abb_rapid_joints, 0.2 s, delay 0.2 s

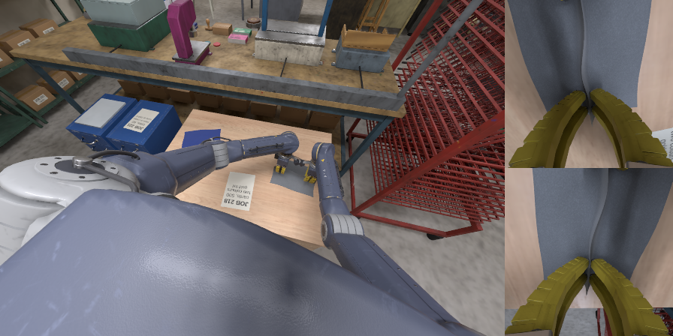R joints 33 -10 -19 52 149 105 72, 623 -32 637, 0 0 -100, 99 11 0, 1. L joints 43 15 -64 63 74 -94 -14, 609 124 636, 0 0 -100, -99 -11 0, 5. Camera 81 32 1470, 47 25 -85, 46 -89 0
T_ROB_R: MoveAbsJ [33.2,-9.8,-19.1,52.3,149.5,104.9,71.8], vmax, fine, tool0;
T_ROB_R: g_MoveTo 1.1;
T_ROB_L: MoveAbsJ [43.1,15.5,-63.9,63.3,73.7,-93.9,-13.6], vmax, fine, tool0;
T_ROB_L: g_MoveTo 5.3;

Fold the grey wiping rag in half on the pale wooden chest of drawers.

T_ROB_R: MoveAbsJ [33.3,-10.1,-19.1,51.9,149.4,104.6,72.1], vmax, fine, tool0;
T_ROB_R: g_MoveTo 0.9;
T_ROB_L: MoveAbsJ [42.9,15.3,-63.8,62.1,73.2,-92.7,-14.8], vmax, fine, tool0;
T_ROB_L: g_MoveTo 18.5;
